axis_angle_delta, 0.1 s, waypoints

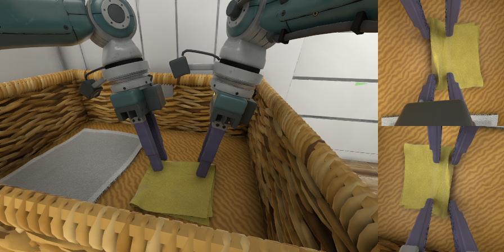R 410 37 496, -10 24 -97, 99 8 -9, 27. L 405 120 495, -7 -25 -97, -99 -7 9, 19. Head 12 29. Camera 189 18 695, 86 18 -48, 20 -98 0

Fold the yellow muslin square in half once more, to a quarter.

right position: -0.1 0.1 0.1; rotation: -0.81 -0.01 -0.58 0.1; gripper: 3.0
left position: -0.1 0.0 0.1; rotation: 0.17 0.84 0.52 0.3; gripper: 3.0
